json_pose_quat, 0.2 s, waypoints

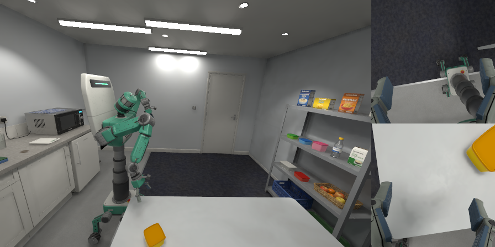R 382 -512 151, 40 -10 -91, -30 -95 -3, 107. L 310 169 515, 37 0 -93, 1 -100 0, 116. Base. Camera 579 -1310 880, 6 97 -25, 100 -5 6
{"right": {"position": [0.382, -0.512, 0.151], "rotation": [0.019, 0.965, -0.152, 0.212], "gripper": 0.107}, "left": {"position": [0.310, 0.169, 0.515], "rotation": [0.001, -0.982, -0.005, -0.188], "gripper": 0.116}, "base": [0.000, 0.000, 0.000]}

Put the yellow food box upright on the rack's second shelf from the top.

{"right": {"position": [0.394, -0.528, 0.163], "rotation": [0.037, 0.949, -0.236, 0.203], "gripper": 0.110}}
